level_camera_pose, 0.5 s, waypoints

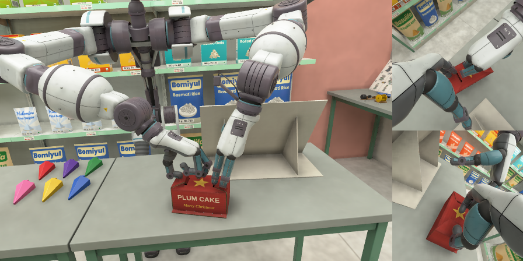R -41 379 622, 10 99 -2, 97 -10 -21, 22, tips 24 29 132, 25 88 135, 9 54 93. L 64 325 635, -11 82 57, 33 -51 80, 119, tips 21 14 152, 30 -130 153, 6 -130 155. Base. Camera 463, -2 34 94, 100 6 0
R490595406510599498597490479022t500500500i500500500m500500500 L516581409489582557533449580119t500500500i500500500m500500500 B500500500

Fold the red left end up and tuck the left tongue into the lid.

R490596405510599498597490479022t501499501 L516583409489580559533447578119t500500501m498492499
